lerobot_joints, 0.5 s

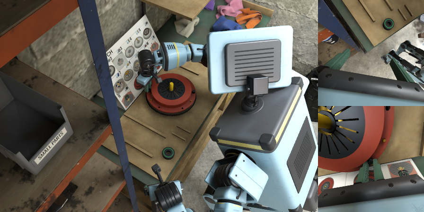R joints 133 0 -97 46 -78 91 46, 642 -17 71, 0 0 -100, -1 100 0, 14. L joints 149 115 -79 138 119 -93 -16, 289 398 154, 33 -35 -88, -72 -70 0, 110. Torso joints 303. Base. Camera 89 723 1237, 31 -48 -82, -84 -55 0
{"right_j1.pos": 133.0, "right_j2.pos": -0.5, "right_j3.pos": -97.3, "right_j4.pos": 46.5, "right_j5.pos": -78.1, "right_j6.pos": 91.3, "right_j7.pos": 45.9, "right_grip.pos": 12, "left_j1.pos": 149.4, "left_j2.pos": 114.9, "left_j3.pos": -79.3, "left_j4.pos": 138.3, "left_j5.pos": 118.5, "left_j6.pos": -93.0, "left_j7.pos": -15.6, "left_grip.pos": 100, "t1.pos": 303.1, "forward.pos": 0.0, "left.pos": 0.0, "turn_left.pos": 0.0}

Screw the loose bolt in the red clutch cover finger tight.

{"right_j1.pos": 133.0, "right_j2.pos": -0.5, "right_j3.pos": -97.2, "right_j4.pos": 46.4, "right_j5.pos": -78.2, "right_j6.pos": 91.3, "right_j7.pos": 44.4, "right_grip.pos": 26, "left_j1.pos": 149.4, "left_j2.pos": 114.9, "left_j3.pos": -79.3, "left_j4.pos": 138.3, "left_j5.pos": 118.5, "left_j6.pos": -93.0, "left_j7.pos": -15.6, "left_grip.pos": 100, "t1.pos": 303.1, "forward.pos": 0.0, "left.pos": 0.0, "turn_left.pos": 0.0}
